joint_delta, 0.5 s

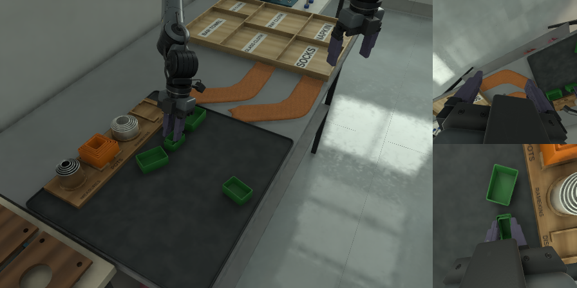R joints -30 16 19 98 -15 -57 62, 269 -496 53, 20 -28 -94, -81 -58 0, 27. L joints 13 -6 -43 101 11 -115 33, 390 -38 271, 0 0 -100, 0 -100 0, 94. Torso joints 635. Base. Camera 992 -665 744, -65 28 -71, 39 92 0

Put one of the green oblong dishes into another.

R500501495495506504498519 B500500500
